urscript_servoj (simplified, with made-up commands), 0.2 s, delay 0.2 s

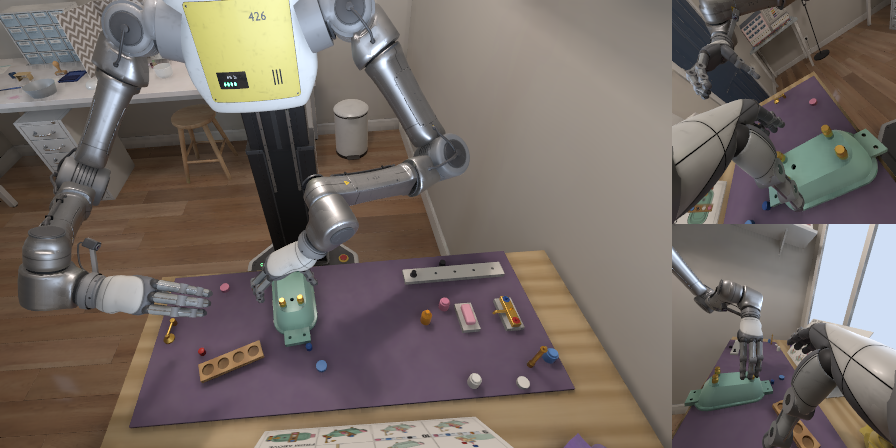R joints 20 36 -15 100 104 -71 -32, 546 -144 193, -27 60 -75, 45 77 45, 104, tips 7 -23 126, 25 126 127, 7 126 127, -11 127 123. L joints 28 36 -50 118 58 -64 -15, 482 43 114, -3 -5 -100, -17 98 -5, 104, tips 9 10 133, 25 -112 135, 6 -113 135, -11 -113 132. Torso joints 841. Base. Camera 947 163 780, -69 1 -72, 6 100 -5
right: servoj([0.3561, 0.6339, -0.2600, 1.7473, 1.8097, -1.2340, -0.5656])
right: rq_move(0)
right: set_thumb([0.007, -0.023, 0.126])
right: set_index([0.025, 0.126, 0.127])
right: set_middle([0.007, 0.126, 0.127])
right: set_ring([-0.011, 0.127, 0.123])
left: servoj([0.4840, 0.6340, -0.8693, 2.0653, 1.0070, -1.1200, -0.2659])
left: rq_move(0)
left: set_thumb([0.009, 0.010, 0.133])
left: set_index([0.025, -0.112, 0.135])
left: set_middle([0.006, -0.113, 0.135])
left: set_ring([-0.011, -0.113, 0.132])
set_torso([0.841])
set_base([0.000, 0.000, 0.0000])

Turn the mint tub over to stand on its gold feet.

right: servoj([0.3706, 0.6980, -0.3586, 1.8219, 1.6138, -1.2475, -0.6222])
right: set_thumb([0.007, -0.024, 0.125])
right: set_index([0.025, 0.126, 0.126])
left: servoj([0.4878, 0.6153, -0.9249, 2.0208, 0.9590, -1.1132, -0.3243])
left: set_thumb([0.009, 0.010, 0.134])
left: set_index([0.025, -0.112, 0.134])
left: set_ring([-0.011, -0.113, 0.131])
set_base([0.000, 0.000, -0.0005])
